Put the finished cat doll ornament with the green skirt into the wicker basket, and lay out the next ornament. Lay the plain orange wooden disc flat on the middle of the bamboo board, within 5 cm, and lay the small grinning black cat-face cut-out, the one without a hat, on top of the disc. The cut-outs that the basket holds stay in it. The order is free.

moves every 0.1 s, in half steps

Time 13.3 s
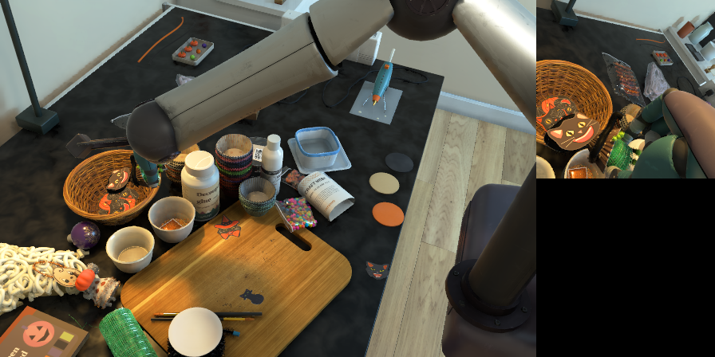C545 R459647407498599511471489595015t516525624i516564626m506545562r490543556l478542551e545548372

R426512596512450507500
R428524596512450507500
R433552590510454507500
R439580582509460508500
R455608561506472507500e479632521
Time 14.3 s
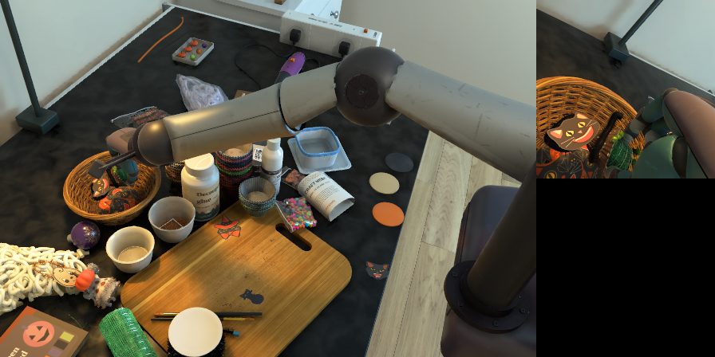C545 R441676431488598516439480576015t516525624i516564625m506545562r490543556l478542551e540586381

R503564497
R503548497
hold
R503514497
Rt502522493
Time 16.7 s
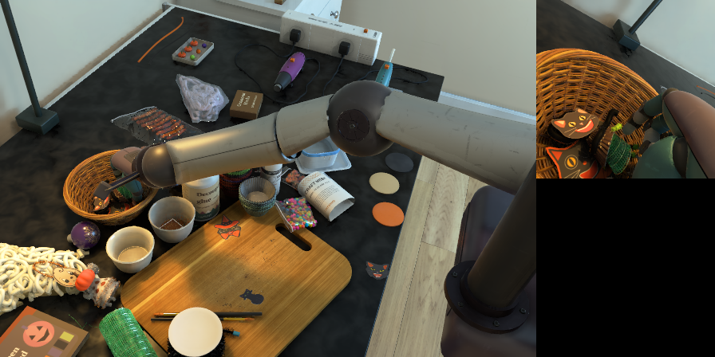C545 R441686430487598516439479576033t515513625i515580626m506543570r490540561l478540555e540595380

Rm500501504r500500502l501499504
R504488499r500500502l501499504
R504472499r500500502
R504448499r500500502l500500501
R506420498r500500502
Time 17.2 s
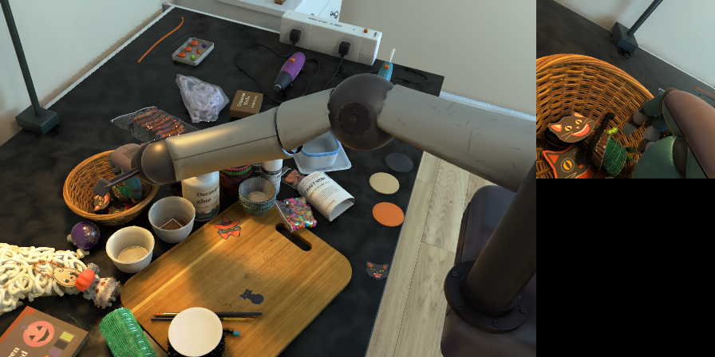C545 R441683430487598516439479576033t515514625i515580626m506544574r490540564l479539559e540592380

R506396498r500500502e509404510
R506372498
R512358499
R524354497
R550366494
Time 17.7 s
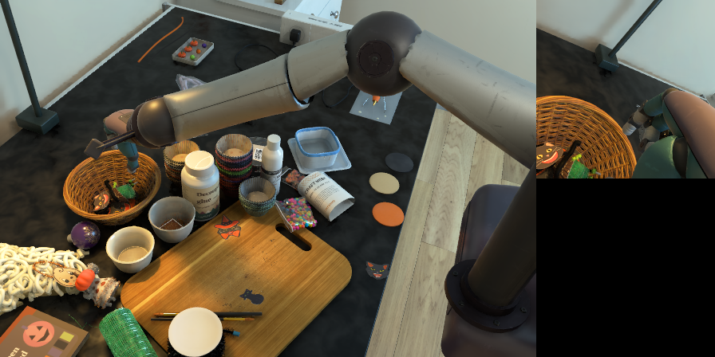C545 R442660430487598517439479576033t515514625i515580626m506544574r490540566l479539559e543570383

R583390492e554356505
R614424492498502499500
R636456496497504497500
R647482497495508497500
R649494496494512495500
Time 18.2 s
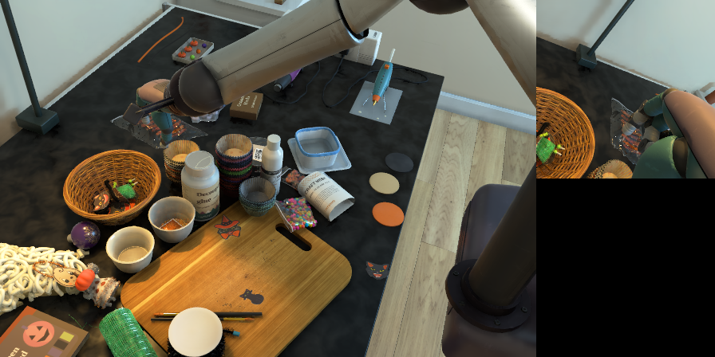C545 R462645429487598516440480577033t515514625i515580626m506544574r490540566l479539559e554544383

R650500494494514495500
R653502495492516494500e554430491
R655504497492516494500
R656504498492518494500
R653502497492516494500
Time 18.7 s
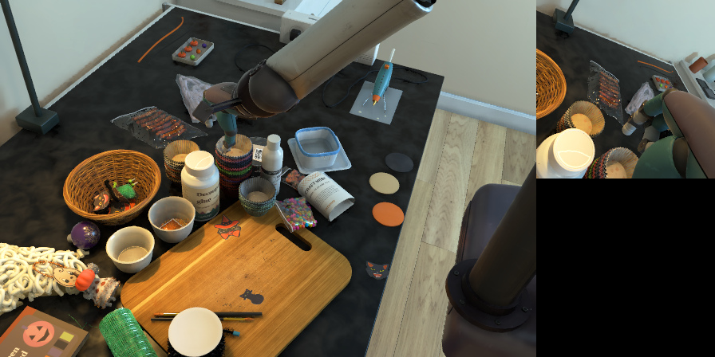C545 R491645429492599513448485584033t515514625i515580626m506544574r490540566l479539559e565530381

R653502497492518494500
R653502495492516494500
R653502495493516496500
R650502494493516496500
R650502494493516496500
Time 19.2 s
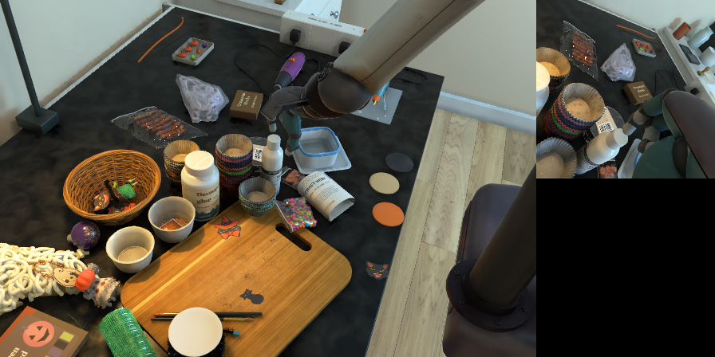C545 R520645428496600509457490590033t515514625i515580626m506544574r490540566l479539559e578520382

R650502492491516496500
R649500490491518496500
R649502490491516496500
R648508492493516496500
R644524496493514496500
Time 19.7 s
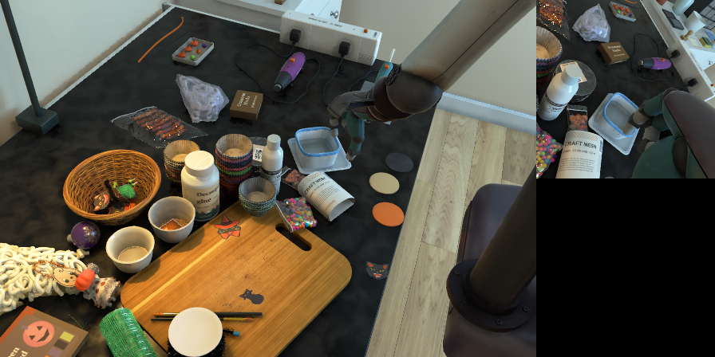C545 R548646427498600503467496594033t515514625i515580626m506544574r490540566l479539559e592514383

R639544497493514498500
R622568496495510497500
R602592493
R579604494
R558608491498502501500
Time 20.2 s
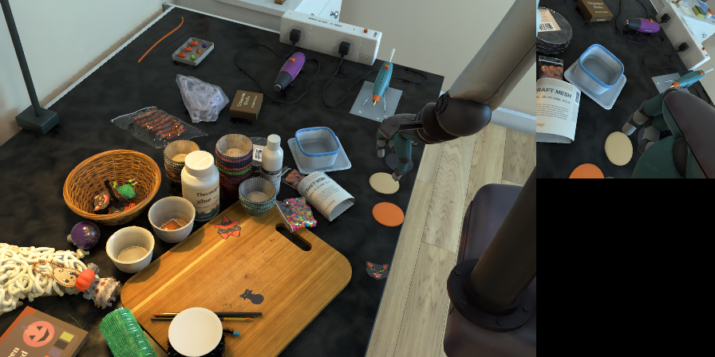C545 R571659427500600500473500596033t515514625i515580626m506544574r490540566l479539559e603522397

R540598495
R527588494
R520572496
R516558497
R512540497
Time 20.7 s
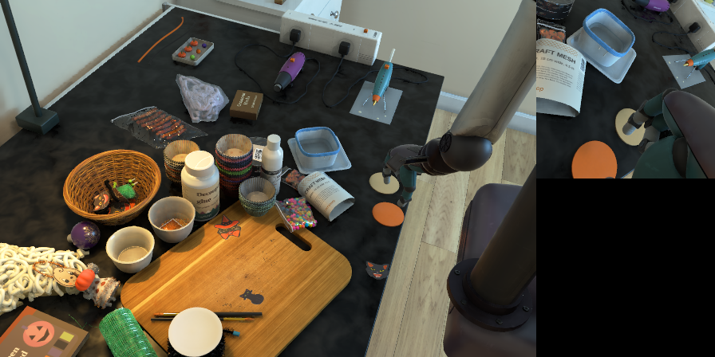C545 R577676426500600499473501596033t515514625i515580626m506544574r490540566l479539559e607539411

hold
hold
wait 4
R499500498
hold
hold
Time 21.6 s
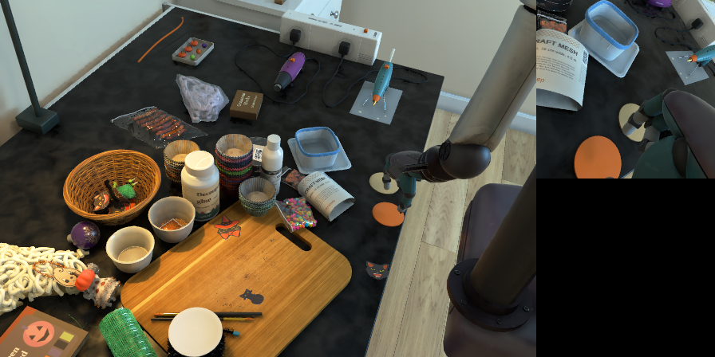C545 R578679426500600500473500596033t515514625i515580626m506544574r490540566l479539559e607542413

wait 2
Rt500497500i500504500m500500504
Rt500490501i503512501m499502521
Rt500481500i505519500m498522542
Rt500479499i506518499m500555544
Rt500484498i505511499m501553528
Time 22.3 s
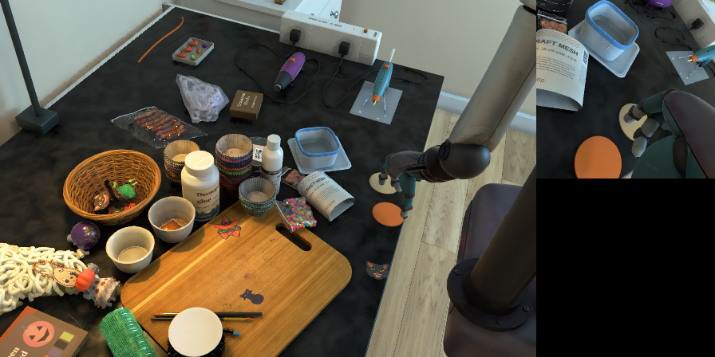C545 R578679426500600500473500596071t515496625i520598626m504565617r490540566l479539559e607542413

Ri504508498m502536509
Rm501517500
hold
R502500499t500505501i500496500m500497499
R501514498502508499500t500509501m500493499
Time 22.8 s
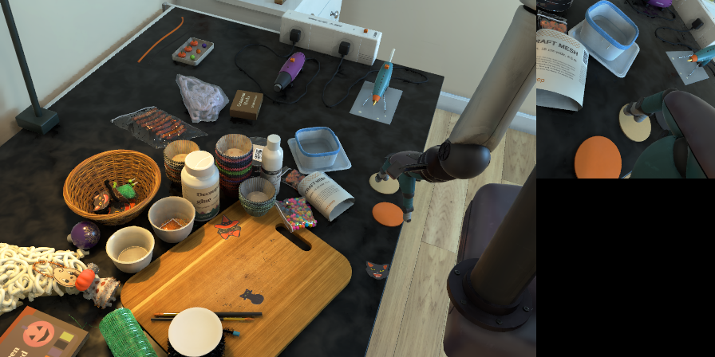C545 R578679426500600500473500596096t515489623i524602625m506604625r490540566l479539559e607542413

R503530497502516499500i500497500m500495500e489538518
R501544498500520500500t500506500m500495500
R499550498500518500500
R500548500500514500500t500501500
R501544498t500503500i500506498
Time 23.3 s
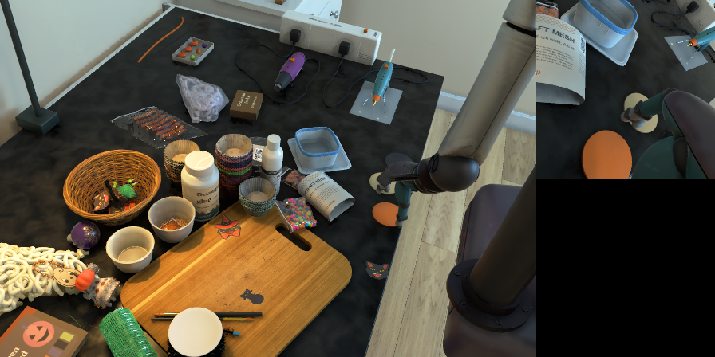C545 R578687426500600500483500599082t515499624i523595627m506595625r490540566l479539559e604551417

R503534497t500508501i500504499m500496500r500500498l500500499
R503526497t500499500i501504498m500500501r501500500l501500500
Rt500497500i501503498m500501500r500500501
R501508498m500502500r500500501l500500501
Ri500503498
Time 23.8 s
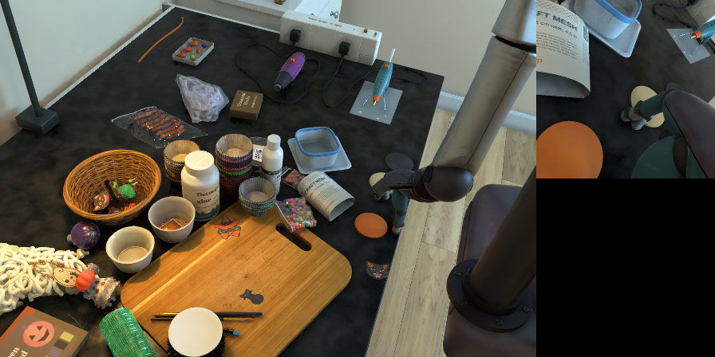C545 R578691426500600501485500599081t515499624i524596627m506593625r490540566l479539559e604556419

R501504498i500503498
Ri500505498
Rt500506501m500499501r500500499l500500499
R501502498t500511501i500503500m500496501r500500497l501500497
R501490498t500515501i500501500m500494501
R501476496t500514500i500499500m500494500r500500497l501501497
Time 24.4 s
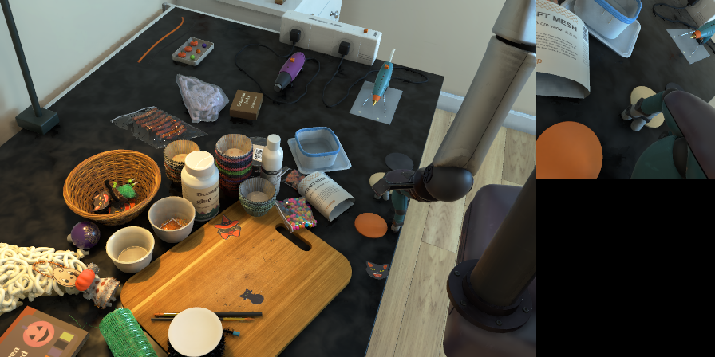C545 R578691426500600500485500599070t515509625i523598627m506589626r490540563l479539557e604556419

R491460490500510500500t500509500m500496500r500500497l501500497
R480450481500520500500t500487499i500498499m500507500r500500502l500500502
R464458469500532500500r500500502l500499503
R453476460500538500500r500500502l500500502
R453502460500532500500r500500502l500500502
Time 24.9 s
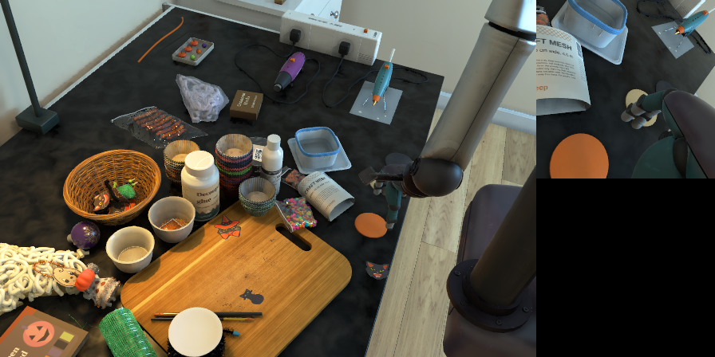C545 R573684422500600500501500600081t515499625i523595626m506595625r490540564l479539558e598549415

R460522464
R474536474500510500500
R487538485
R496534493
R499528498
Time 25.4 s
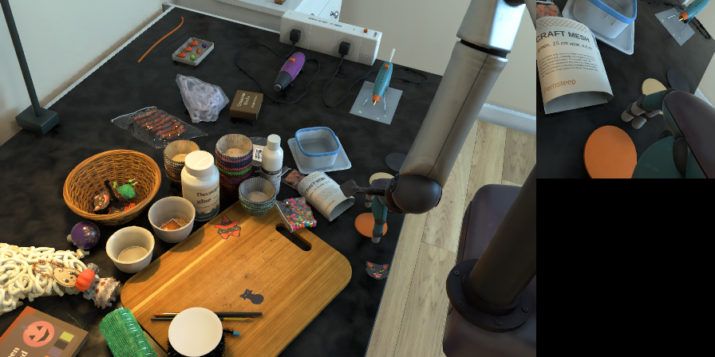C545 R568690419500600500508500600082t515499624i523595626m506595625r490540566l479539560e590557416

hold
hold
hold
hold
Rt500512500i500490499m500488500
hold
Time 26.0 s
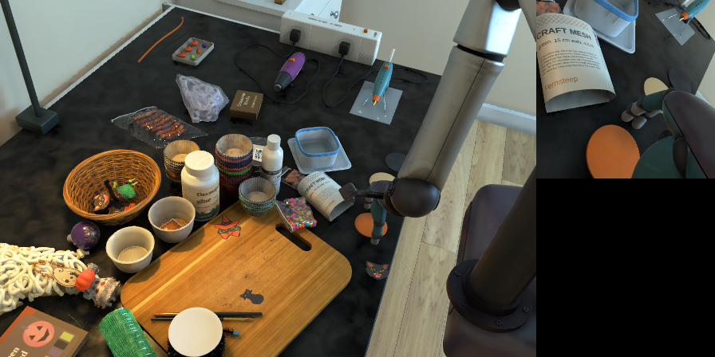C545 R568691419500600501508499600079t515499624i523593626m506594625r490540566l479539560e589559416

Rt500512500i501490499m500488500
Rt500512500i501488500m500488500
Rt500512500i500489500m500488500
Rt500512500i500499500
Rt501504500i499499500m500502500
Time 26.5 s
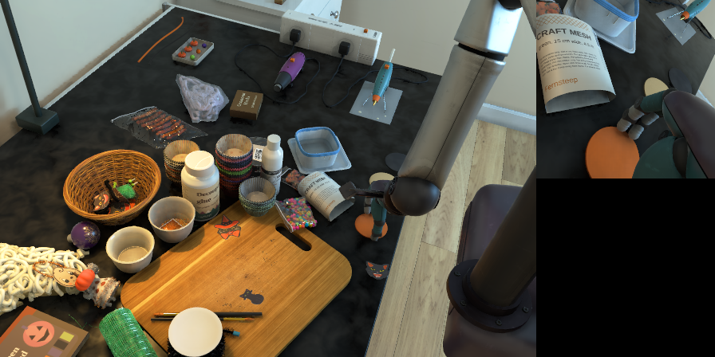C545 R568691419500600500508500600055t514509624i524579625m506579625r490540566l479539560e589558416

Rt501507500i499498500m500501500r500500498l500500498
Rt501507500i499496500r500500497l500500497
Rt501508500i500494500m500497500
Rr500500497l500501498
hold
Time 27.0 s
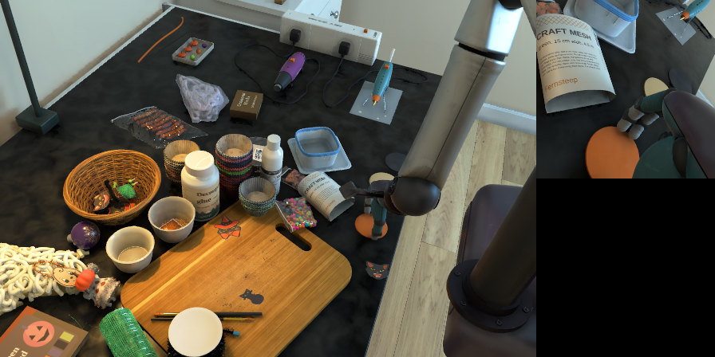C545 R568691419500600500508500600053t514511624i524579625m506579625r490540562l479539556e590558416

Rt501509500i499494500m500497500r500501498l500501498
Rt501510499i499493499m500496499r500501498l500501498
Rt501511499i499493499m500495499l500501498
R503502495t501511499i499493499m500494499r500501498l500501498
R501494496t501512499r500501498
R501480496t501514499i499493499m500493499r499501498l500501498
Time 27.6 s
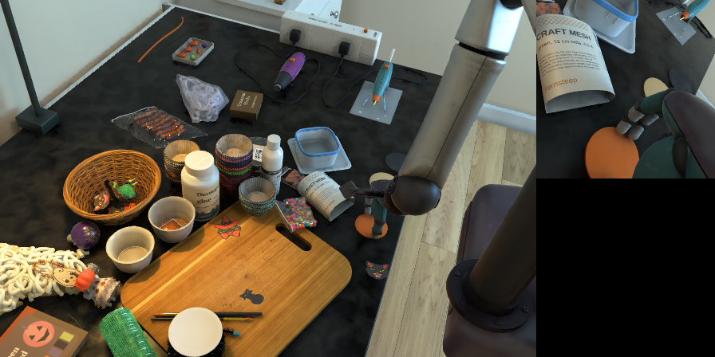C545 R568691419500600500508500600049t514514624i523576625m506578625r490542559l478541553e590558416

R501462496
R501448498r500501498l500500498
R501442498
R501450498
hold
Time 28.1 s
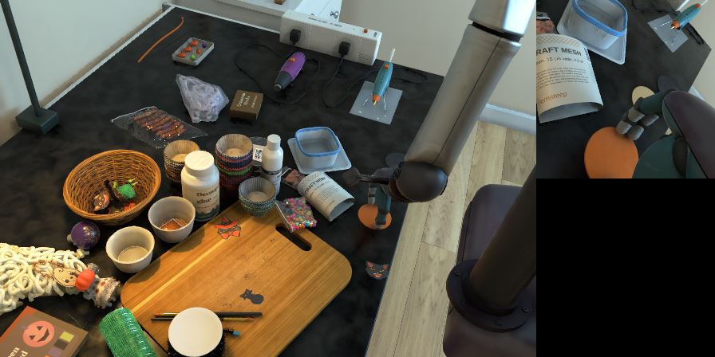C545 R568682418500600500508500600049t514514625i523576625m506578625r490543556l478541551e591549413

hold
R501494498
hold
hold
R499480496
R492464494
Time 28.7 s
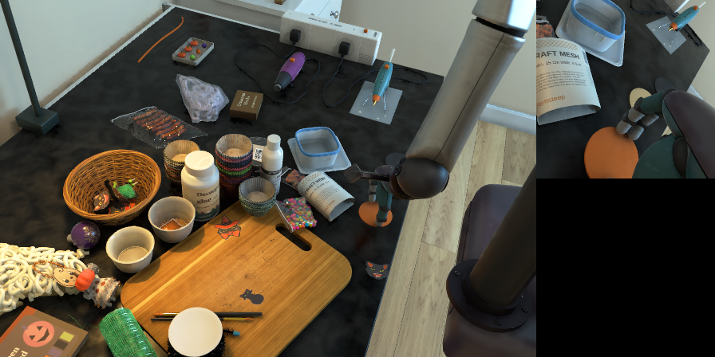C545 R568680418500600500508500600049t514514625i523576625m506578625r490543556l478541551e592547412

R471452479500498500500
R446454464500494500500
R425466451500482500500e459478472
R413480444500470500500
R415492444500460500500
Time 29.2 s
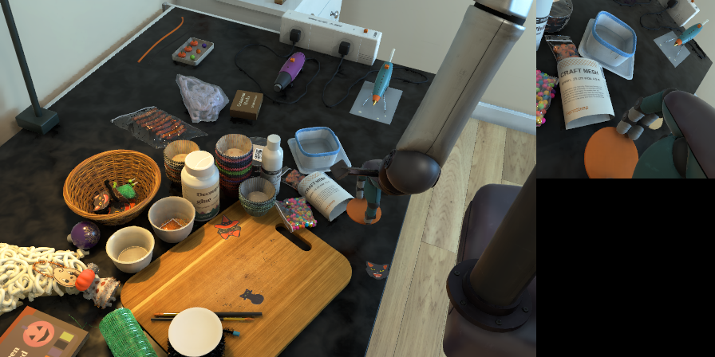C545 R558673412500600500501500600049t514514625i523576625m506578625r490543556l478541551e587540407

R420498446500454500500
R425500449500452500500
R426498453500452500500
R425500457500452500500
R424500460501452502500
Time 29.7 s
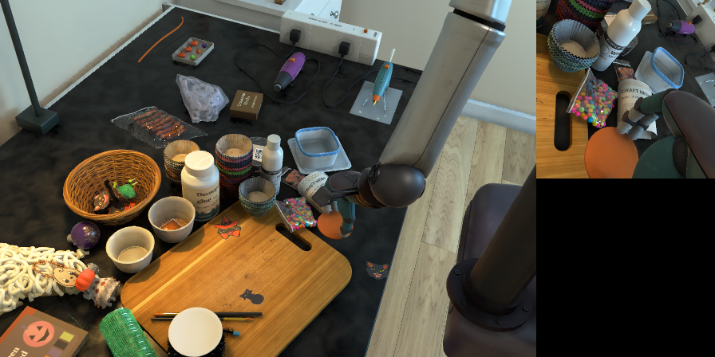C545 R543673403501600500470500595049t514514625i523576625m506578625r490543556l478541551e579541404

R424500462501452502500
R424500462501450502500
R425500464500450500500
R423502464500450500500
R421502465500452500500
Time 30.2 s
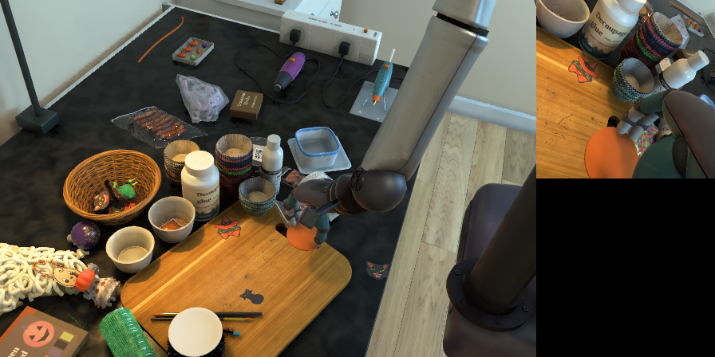C545 R528673396500600500441500580049t514514625i523576625m506578625r490543556l478541551e574542401

R417502466499452502500
R410502464499458502500
R401504462501464502500e458518479
R401512462500476500500
R408522464
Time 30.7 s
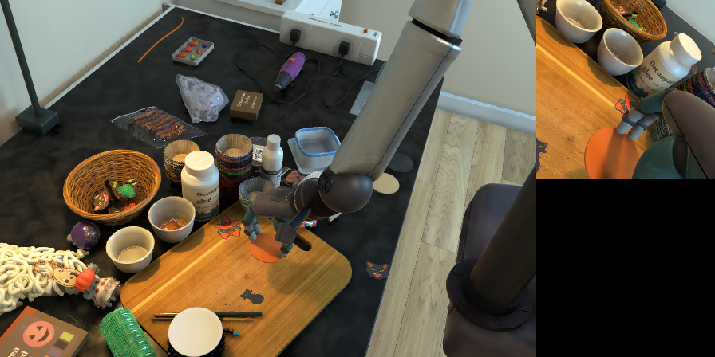C545 R510674389500600500421500562049t514514625i523576625m506578625r490543556l478541551e567544397

R427536469
R448546478
R469552486
R483550492
R493542496
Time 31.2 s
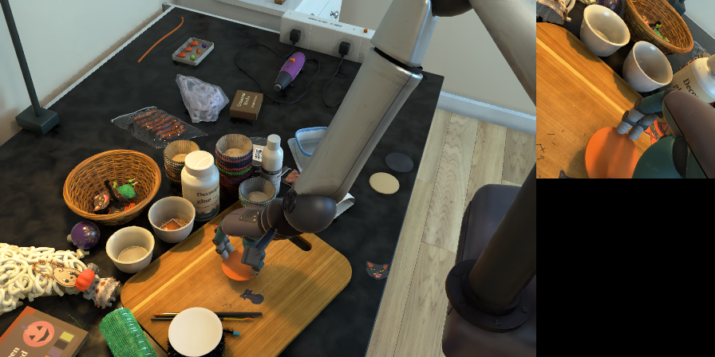C545 R500683385501600500420501560049t514514625i523576625m506578625r490543556l478541551e558553394

R498530499
R498518499501500502500
hold
hold
hold
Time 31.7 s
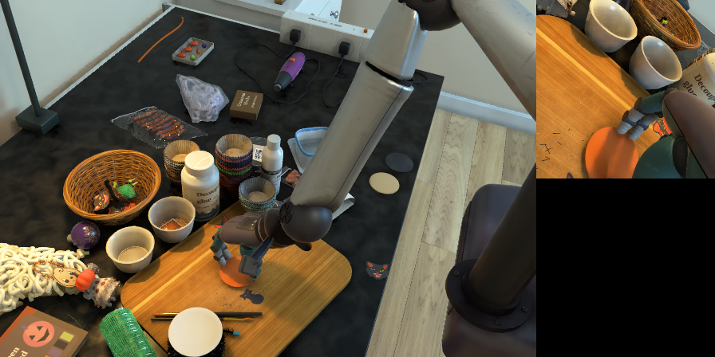C545 R499687385500600500420500560049t514514625i523576625m506578625r490543556l478541551e557557395

hold
Rt501512499i500494500m500495499l500500501
Rt501504499i500502500m500501499r499500503l500500503
Rt501494500i500510500m500508500r500497505l501498507
Rt500491500i500512500m500510500r500498505l501499505
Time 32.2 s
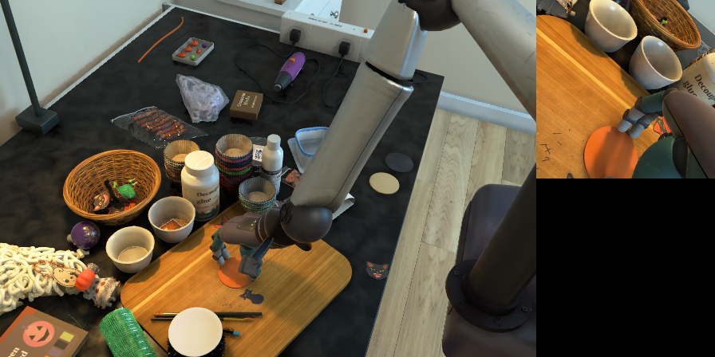C545 R499687385500600500420500560055t515512624i524582625m506583625r490541560l478540556e557557395

Rt500490500i500510500
Rr500500502l500500502
Ri500501500r500500502
Rr500500502
R502490499r500500502l500500501
R502478499r500500502
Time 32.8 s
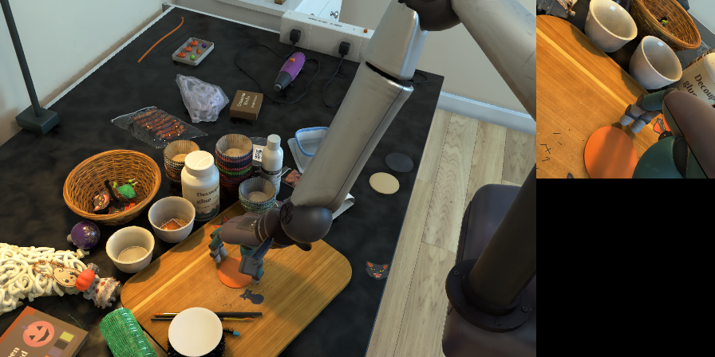C545 R499687385500600500420500560069t515505624i524589626m506589625r490540564l478540559e557557395

R504454499r500500502
R506428498l501499501
R514412498506494507500
R527412499511484516500e556442513
R539428497517474524500
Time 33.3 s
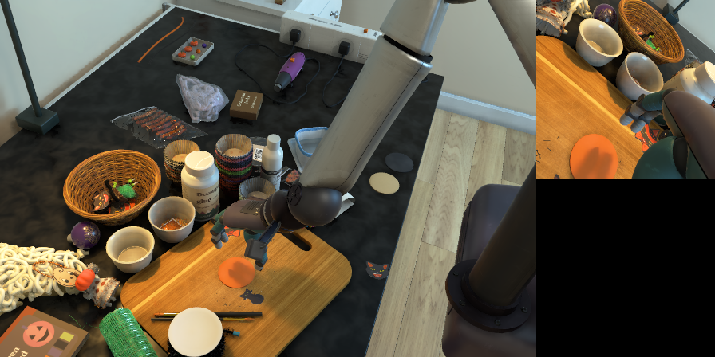C545 R500674385497600502418496558069t515505624i524589626m506589625r490540566l479539560e562546394

R546448499519470530500
R549464498518468534500
R551478496517466537500
R553486497515466537500
R555492496513466538500
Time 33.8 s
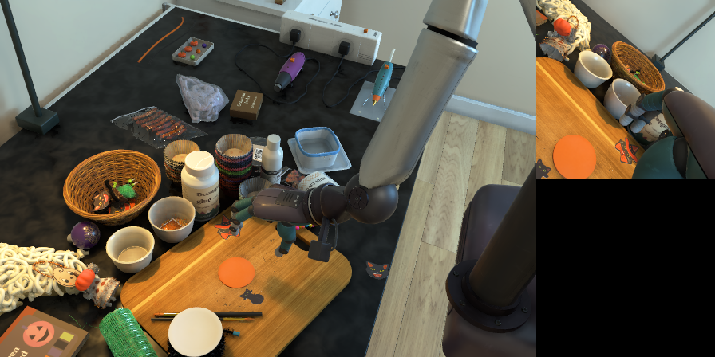C545 R509667386475596512412472538069t515505624i524588626m506589625r490540566l479539560e575548405

R557498496511466538500
R560502497510466541500
R558504500508464541500
R559504502508464541500
R559504502505466540500
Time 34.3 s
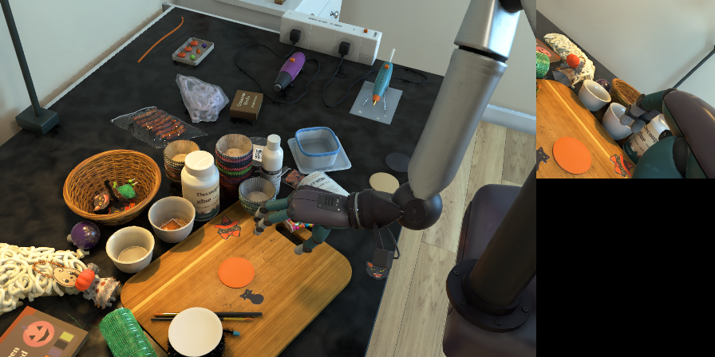C545 R518666386449585510416448515069t515505624i524588626m506589625r490540566l479539560e591561418

R561502501503466541500
R567502501502468541500
R576502503500468542500
R597504503500474535500
R620504505498486523500
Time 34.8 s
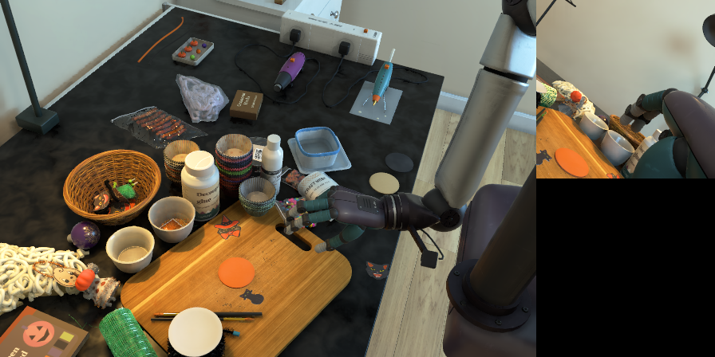C545 R530666387427568498432427498069t515505624i524588626m506589625r490540566l479539560e606572424

R640504503500502513500
R649502503499518504500
R651506502501528502500
R646514501500534500500
R632532501500532500500
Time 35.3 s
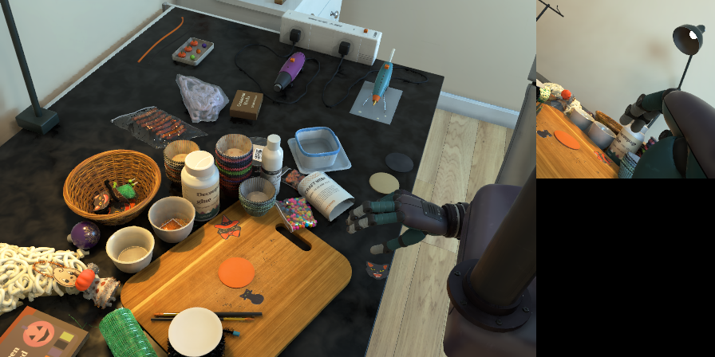C545 R558667389423564505436423504069t515505624i524588626m506589625r490540566l479539560e626576424

R607554496500524500500
R576572497500516500500
R544580495e527586492
R524574497
R512562497
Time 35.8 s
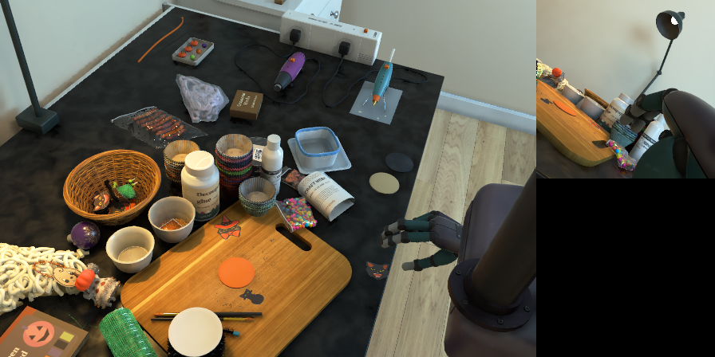C545 R573679389424564514437423511069t515505624i524588626m506589625r490540566l479539560e637591422

R506544498
hold
hold
hold
hold
hold
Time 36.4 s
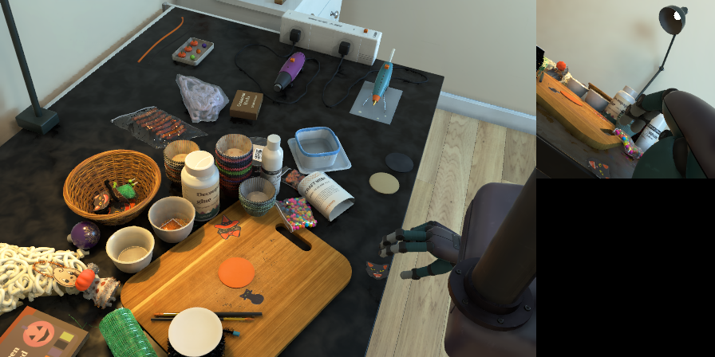C545 R573685389425564514437423512069t515505624i524588626m506589625r490540566l479539560e638596422

R499514498t500512500i500489500m500488500
R498530499
R498546499t500501500i500499500m500497500
R498554499t500505500i500499500m500498500r500500499l500500499
R499552498t500503500i500497500m500498500r500499500
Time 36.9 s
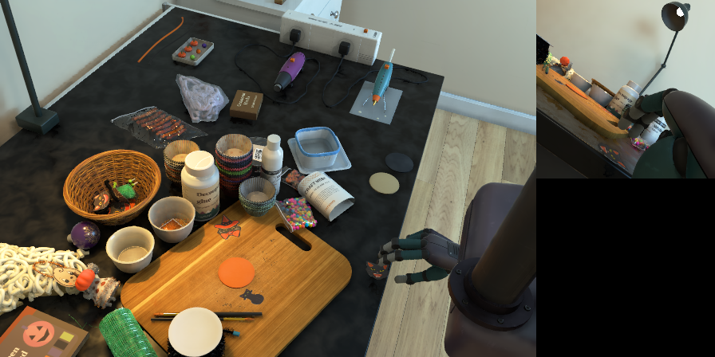C545 R573692389424564514437423512052t515514625i524581626m506580625r490540566l479539559e637601421

R499546498t500504500i500496500r500500499
R499536498t500508499i500493499m500494499r500500498l500501498
R499526498t500503500i500498500m500498500r500501500l500500501
Rt500499500m500501500r500500501l500500501
R501508498i500502500
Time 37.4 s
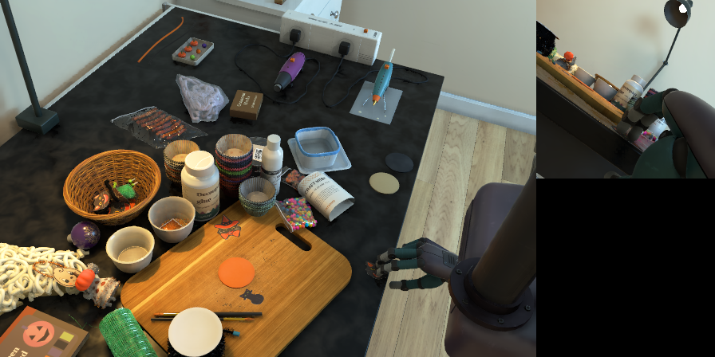C545 R573698389424564514437423511044t515518624i524577626m506577625r490540566l479539559e637608420

R503506497
R507504496t500499500m501499500
R514502492
R520500490i500498500m501497500
R521500488i500497500m500496500
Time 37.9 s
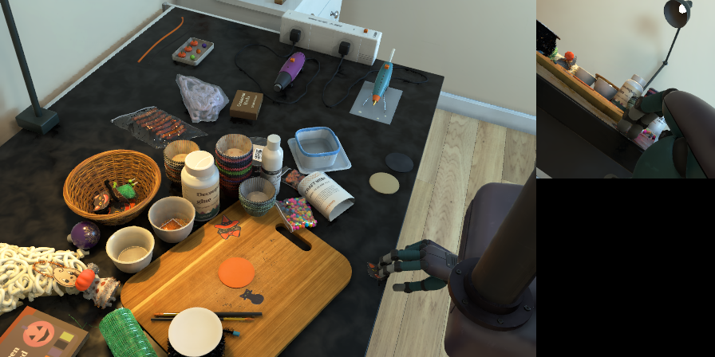C545 R575698388424564514437423512048t515517624i524579625m507580626r490540566l479539560e638608419

R520502490
Ri500496500m500495499
hold
Rm500494499
Ri499496500m499494499
Ri499495500m499493499
Ri499495499
R501500498t500506500i500497499m500496499
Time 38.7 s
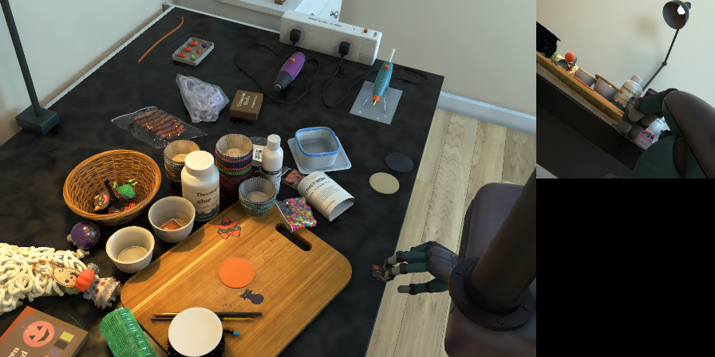C545 R576698387424564514438423512047t515517624i524578626m506579626r490540566l479539560e639609419

R497492497t500512500i500499499m500499499
R493484498
R489476497t500511500i500500501
R487474498t500502500m500499500
R489480499t500502499i500497500m500496500r500500499l500500499
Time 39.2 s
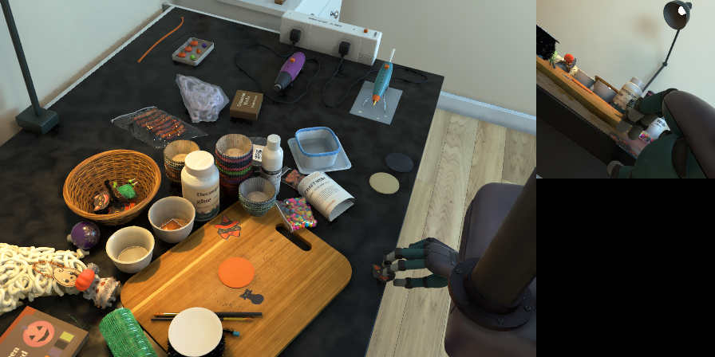C545 R575695387425564514437423512033t515530624i524578626m506577625r490540566l479539560e639606420

Rt500502500i500494500r500500501l501500500
Ri500487499m500489500r500500501l500500501
Ri500488500m500489501r500500501l500500501
Rt500503500i500487500m500489500
Rt500502500i500499500m500500499
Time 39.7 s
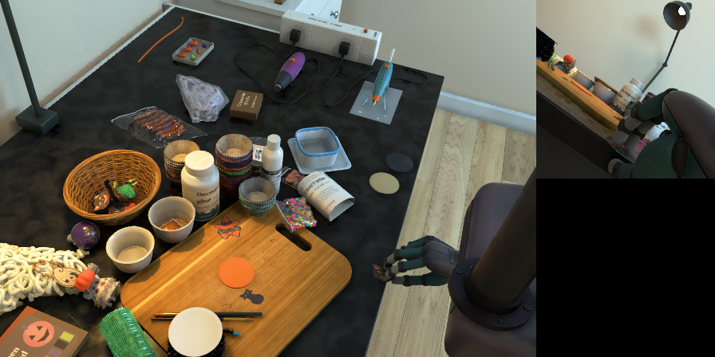C545 R574694387425564514437423512014t515533624i524561626m506563625r490540567l479539560e638605420

Rt500508498i499498499m500499499r500500498l500500498
Rt500500499i500498500m500499500r500500499l500500499
Rt500503499i500494500m500495500r500500499l500500499
Rt501505499i500494499m500494499r500500497l500500498
Rt500498501i500497500m500499500r500500501l500500501
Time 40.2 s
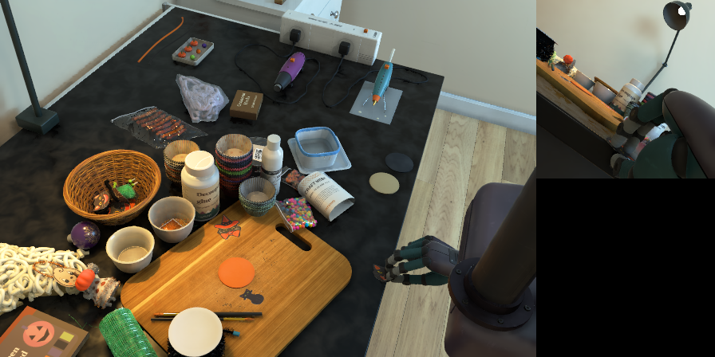C545 R574694387425564514437423512005t516539623i524558625m506559624r490540564l479539558e638605420

Rt500498501i500501500m500496501
Rt499495501i500501500
R501496498i500500499m500496501
R501492498t500501500i500498500m500499499
R501482498t501507498i499496499m500497498r500500498l500500499
